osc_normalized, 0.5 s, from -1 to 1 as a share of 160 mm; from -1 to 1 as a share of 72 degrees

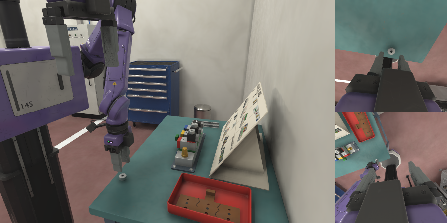R 478 -105 424, 0 0 -100, 0 -100 0, 94. L 358 69 66, 0 0 -100, 18 -98 0, 42. Base. Camera 773 -366 468, -44 82 -35, 88 47 -2

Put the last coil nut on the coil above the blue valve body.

[0.000, 0.000, 0.000, 0.000, 0.000, 0.000, -1.00, -0.010, 0.000, -0.213, 0.004, 0.003, 0.002, 0.10, 0.000, 0.000, 0.000]
